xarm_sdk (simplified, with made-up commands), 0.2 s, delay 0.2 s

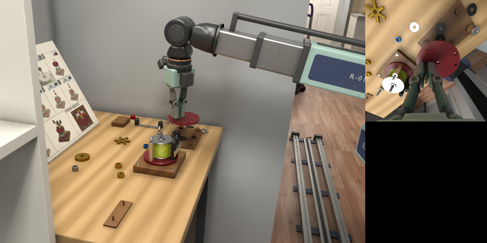R 656 -121 112, 0 -5 -100, -77 -64 3, 7. Base. Camera 557 847 466, 8 -93 -36, -99 -10 4
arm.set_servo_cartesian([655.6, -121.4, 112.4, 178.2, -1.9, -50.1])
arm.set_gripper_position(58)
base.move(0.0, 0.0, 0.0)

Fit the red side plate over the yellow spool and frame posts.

arm.set_servo_cartesian([694.5, -41.3, 145.8, 180.1, -0.6, -94.4])
arm.set_gripper_position(0)
base.move(0.0, -0.2, 0.0)
